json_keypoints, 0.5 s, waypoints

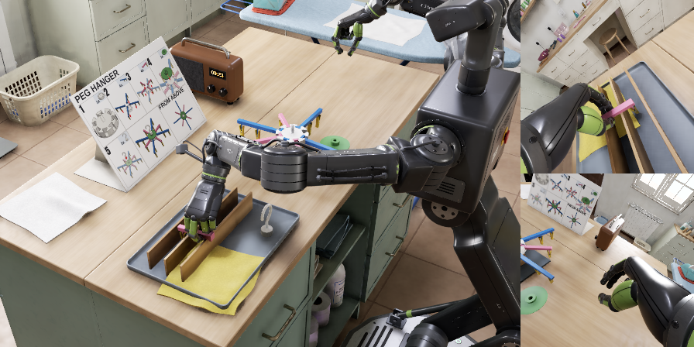R 486 -378 221, 0 26 -97, 99 12 3, 15, tips 15 31 125, 24 62 125, 6 62 125, -10 41 66, -21 39 59. L 504 412 72, -1 0 -100, 9 -100 0, 6, tips 15 -37 124, 23 -58 125, 8 -58 125, -10 -41 58, -21 -40 53. Base. Camera -228 1393 1162, 40 -69 -60, -87 -50 0
{"right": {"points": [486.0, -409.5, 336.7, 468.5, -380.6, 220.2, 503.7, -376.4, 221.4], "thumb": [15.0, 31.4, 124.6], "index": [23.7, 61.7, 125.4], "middle": [6.2, 62.0, 125.0], "ring": [-9.5, 40.6, 66.0], "little": [-21.4, 39.0, 59.4]}, "left": {"points": [505.1, 412.0, 192.0, 505.3, 398.9, 72.0, 503.0, 424.9, 72.0], "thumb": [15.2, -36.8, 124.2], "index": [23.2, -57.7, 125.4], "middle": [7.6, -58.1, 125.4], "ring": [-9.5, -40.9, 58.1], "little": [-21.0, -39.9, 53.2]}, "base": [0.0, 0.0, 0.000]}

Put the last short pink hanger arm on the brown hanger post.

{"right": {"points": [485.9, -409.3, 336.9, 468.3, -380.5, 220.3, 503.7, -376.2, 221.5], "index": [23.7, 61.9, 125.4], "middle": [6.2, 62.2, 125.1], "ring": [-9.5, 40.7, 66.2], "little": [-21.3, 39.0, 59.1]}, "left": {"points": [506.2, 411.7, 239.7, 506.2, 401.6, 119.7, 504.4, 421.5, 119.7], "thumb": [18.9, -64.1, 111.8], "index": [20.8, -43.8, 119.7], "middle": [5.7, -44.4, 118.7], "ring": [-10.5, -42.2, 55.8], "little": [-21.1, -41.1, 50.9]}, "base": [0.0, 0.1, 0.000]}
